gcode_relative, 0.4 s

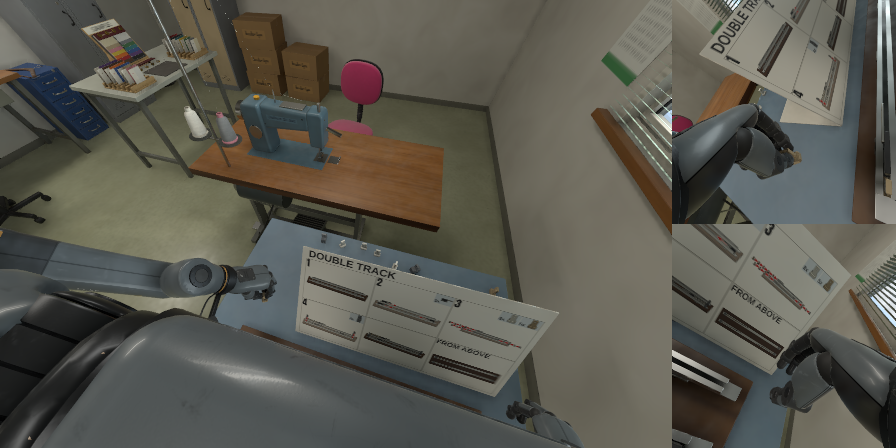R 155 -355 129, 0 0 -100, 100 -9 0, 29, tips 17 24 123, 26 69 125, 6 70 124, -13 40 66. L 260 274 123, -2 7 -100, -71 71 7, 0, tips 16 -39 123, 24 -55 124, 6 -53 124, -13 -42 57. Base. Camera 120 21 744, 56 17 -81, 29 -96 0

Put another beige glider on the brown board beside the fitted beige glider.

T1 G91 G1 X0.0 Y0.0 Z0.0 A0.0 B0.0 C0.0 S29.6
T2 G91 G1 X-68.3 Y17.0 Z-2.1 A-2.4 B-1.8 C27.8 S0.0
